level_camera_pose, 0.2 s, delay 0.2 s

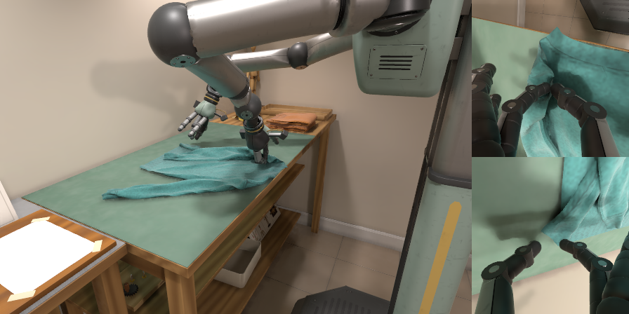R -169 341 1120, -44 88 -19, -27 -33 -90, 24, tips 0 -22 144, 23 101 131, 0 20 147, -23 102 129. L 92 357 903, 26 85 46, -32 53 -78, 0, tips 0 9 145, 23 -78 145, 0 -7 148, -23 -78 145. Base. Camera 1207, 0 36 93, 100 1 0
R458585530456588481473467410024t500500500i500500500m500500500r500500500 L523589476526585546468553422000t500500500i500500500m500500500r500500500 B500500500

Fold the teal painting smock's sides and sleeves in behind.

R457587530454586479456458421025i500503497r500501499 L522589475t500469481m500546464
